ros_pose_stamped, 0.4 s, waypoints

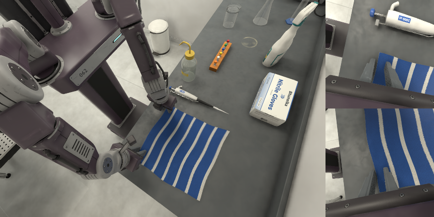R 431 -231 17, -1 37 -93, 100 3 0, 22. L 425 -3 15, 0 14 -99, 100 3 0, 26. Camera 642 -250 661, -32 33 -89, 84 52 -11
right_pose: {position: {x: 0.4315, y: -0.2312, z: 0.0166}, orientation: {x: -0.685, y: -0.704, z: -0.134, w: 0.136}}
right_gripper: {position: 0.0218}
left_pose: {position: {x: 0.4254, y: -0.0026, z: 0.0147}, orientation: {x: -0.695, y: -0.716, z: -0.049, w: 0.049}}
left_gripper: {position: 0.0264}

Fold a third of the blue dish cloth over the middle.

right_pose: {position: {x: 0.4367, y: -0.2306, z: 0.0137}, orientation: {x: -0.684, y: -0.704, z: -0.135, w: 0.136}}
right_gripper: {position: 0.0077}
left_pose: {position: {x: 0.4317, y: -0.0025, z: 0.0119}, orientation: {x: -0.695, y: -0.715, z: -0.049, w: 0.049}}
left_gripper: {position: 0.0071}
